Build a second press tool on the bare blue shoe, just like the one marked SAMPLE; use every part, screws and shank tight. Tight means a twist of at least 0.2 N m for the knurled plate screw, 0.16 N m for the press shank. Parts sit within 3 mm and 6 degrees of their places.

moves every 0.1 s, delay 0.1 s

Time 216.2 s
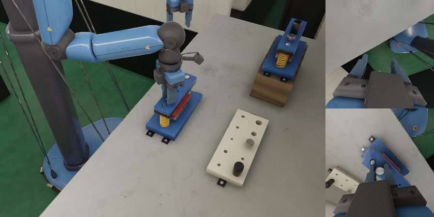C547 R508668415500600500460500592026e430621423 L519664516500600500406500465068e442622528

hold
hold
R500500500500511500500
R500500500500520500500
R500500500500515500500
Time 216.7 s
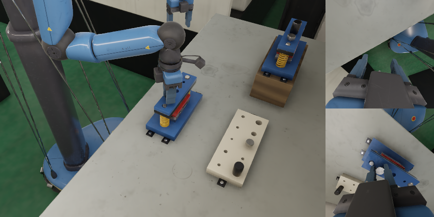C547 R509668415500600500479500598025e430621423 L519664516500600500406500465068e442622528

R499500500500506500500
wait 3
R499500500500501500515
R499500500500501500510
hold
R500500500500500500500
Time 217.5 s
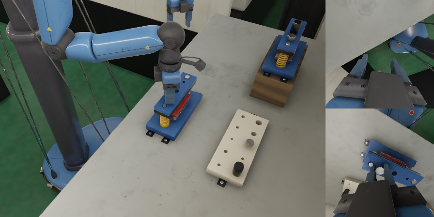C547 R509668415500600500488500599025e430621423 L519664516500600500406500465068e442622528

hold
R500499500
hold
hold
R500491500
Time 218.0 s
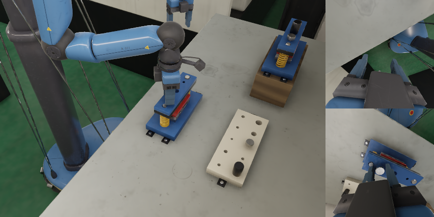C547 R508668415500600500488500599035e430621423 L519664516500600500406500465068e442622528

R501474499500498500500
R509471496500486500509
R522484491500465500500
R531498487500450500500
R534507485500445500500
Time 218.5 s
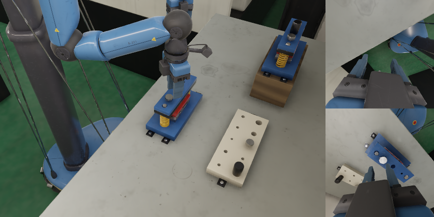C547 R515659412500600500454500589043e436622423 L518664516500600500406500465068e442622528

R534511484500445500500
R533512485500445500500
R533512485500444500500
R533512485500444499500
R533511485500445499500
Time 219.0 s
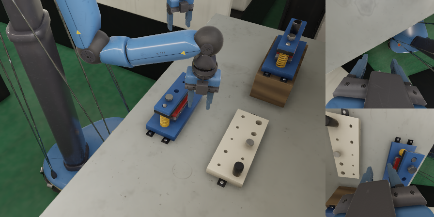C547 R533665404499600501400499504044e455621420 L519664516500600500406500465068e442622528

R533512485499445499500
R533512486499444499500
R533512486500444500500
R533511485500445500500
R533511485500445499500
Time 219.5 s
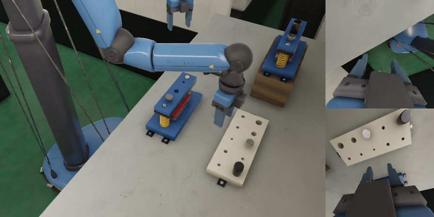C547 R552672396499600500447500415044e472617415 L519664516500600500406500465068e442622528

R532511485500445499500
R531511486500446499500
R528510488500452499500
R524508490500461500500
R517507492499472500500
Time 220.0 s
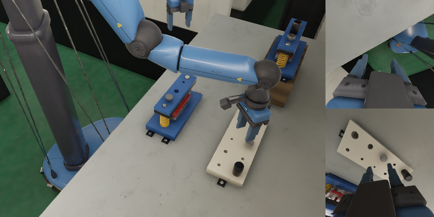C547 R568679388500600501540501408044e491608409 L519664516500600500406500465068e442622528

R510507495499483499500
R503506498500492499500
R501502500500497499500
hold
R500500500500500500500
